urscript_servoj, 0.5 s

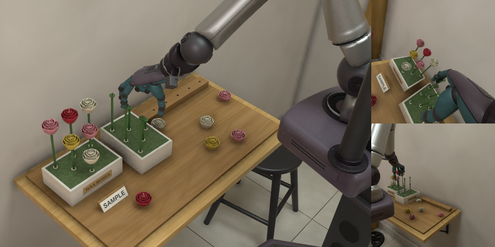R joints -29 32 28 110 -93 22 94, 397 400 1007, 5 1 -100, 79 62 5, 84, tips 15 -1 124, 23 96 126, 7 99 125, -10 40 66, -21 39 60. Torso joints 757. Base. Camera -476 985 1848, 58 -49 -65, -59 -80 7
servoj([-0.5142, 0.5636, 0.4819, 1.9276, -1.6149, 0.3764, 1.6460])
rq_move(31)
set_thumb([0.015, -0.001, 0.124])
set_index([0.023, 0.096, 0.126])
set_middle([0.007, 0.099, 0.125])
set_ring([-0.010, 0.040, 0.066])
set_little([-0.021, 0.039, 0.060])
set_torso([0.757])
set_base([0.000, 0.000, 0.0000])

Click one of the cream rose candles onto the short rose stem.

servoj([-0.5570, 0.5797, 0.4254, 1.9107, -1.5136, 0.5822, 1.8645])
rq_move(116)
set_thumb([0.015, 0.015, 0.124])
set_index([0.023, 0.081, 0.126])
set_middle([0.006, 0.082, 0.125])
